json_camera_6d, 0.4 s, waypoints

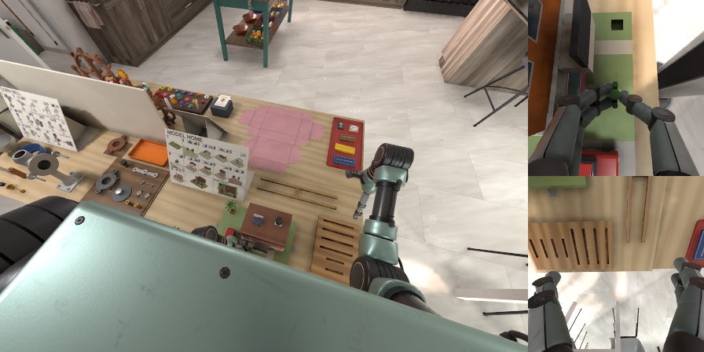R 348 72 707, 0 51 86, 26 -83 50, 126, tips 0 -86 139, 12 84 140, -12 85 140. L -79 332 785, 53 54 66, -32 84 -43, 6, tips 0 12 146, 12 -11 146, -12 -11 147. Base. Camera 887, 0 -51 -86
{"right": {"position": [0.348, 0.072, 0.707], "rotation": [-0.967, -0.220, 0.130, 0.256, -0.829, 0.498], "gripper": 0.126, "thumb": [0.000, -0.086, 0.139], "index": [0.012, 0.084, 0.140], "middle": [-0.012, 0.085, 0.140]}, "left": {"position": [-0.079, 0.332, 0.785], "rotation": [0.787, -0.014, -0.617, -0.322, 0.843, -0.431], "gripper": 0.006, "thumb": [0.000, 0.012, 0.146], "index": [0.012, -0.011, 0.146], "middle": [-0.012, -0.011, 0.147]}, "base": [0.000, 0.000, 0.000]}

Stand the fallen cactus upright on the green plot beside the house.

{"right": {"position": [0.348, 0.072, 0.707], "rotation": [-0.967, -0.221, 0.129, 0.256, -0.829, 0.497], "gripper": 0.126, "thumb": [0.000, -0.086, 0.139], "index": [0.012, 0.084, 0.140], "middle": [-0.012, 0.084, 0.140]}, "left": {"position": [-0.078, 0.336, 0.791], "rotation": [0.787, -0.014, -0.617, -0.322, 0.843, -0.430], "gripper": 0.000, "thumb": [0.000, 0.003, 0.142], "index": [0.012, -0.004, 0.144], "middle": [-0.012, -0.006, 0.145]}, "base": [0.000, 0.000, 0.000]}
